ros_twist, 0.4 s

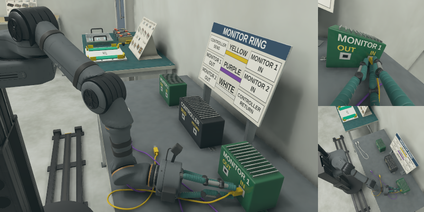R 598 -499 47, 90 -43 -8, -13 -44 89, 17. Base. Camera 267 -932 560, 25 86 -45, 96 -28 0

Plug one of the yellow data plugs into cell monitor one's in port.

twist: {linear: {x: -0.025, y: -0.004, z: -0.003}, angular: {x: 0.01, y: -0.01, z: -0.02}}
gripper: {position: 0.000}
cmd_vel: {linear: {x: 0.000, y: 0.000}, angular: {z: 0.000}}
